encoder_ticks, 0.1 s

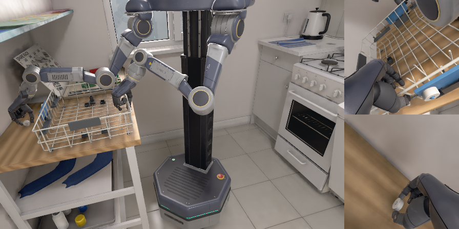R joints 34 48 5 51 -9 -66 3, 565 -577 842, -8 -1 -100, 75 -66 -5, 16, tips 15 24 124, 16 67 125, 6 44 74, -10 40 65, -21 39 59. L joints -9 43 -71 102 15 -88 48, 330 -162 897, 0 0 -100, -76 65 0, 10, tips 15 -29 124, 15 -64 125, 6 -43 75, -10 -40 66, -21 -39 59. Torso joints 582. Base. Camera 924 474 1328, -73 -47 -50, -51 86 -6
2439,2598,2101,2630,1946,1302,2080,16,15,24,124,16,67,125,6,44,74,-10,40,65,-21,39,59,1943,2539,1243,3209,2221,1049,2595,10,15,-29,124,15,-64,125,6,-43,75,-10,-40,66,-21,-39,59,582,0,0,2048

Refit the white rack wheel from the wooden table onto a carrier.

2439,2598,2101,2630,1946,1302,2080,14,15,27,124,15,65,125,6,44,74,-10,40,66,-21,39,59,1943,2539,1244,3209,2221,1049,2595,10,15,-30,124,15,-64,125,6,-44,75,-10,-41,66,-21,-39,59,582,0,0,2048
